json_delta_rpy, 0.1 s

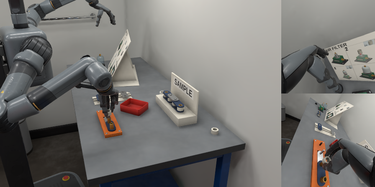R 262 -411 76, 0 2 -100, 70 72 1, 21, tips 17 27 123, 25 64 125, 6 64 124, -14 43 56. L 592 281 321, 1 0 -100, -100 0 -1, 96, tips 17 13 122, 29 -106 123, 6 -107 125, -18 -107 121. Base. Camera -106 -1281 560, 48 78 -40, 85 -53 -2

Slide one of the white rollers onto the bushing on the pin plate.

{"right": {"position": {"x": 0.4, "y": -0.8, "z": -3.4}, "grip": 0.06}}
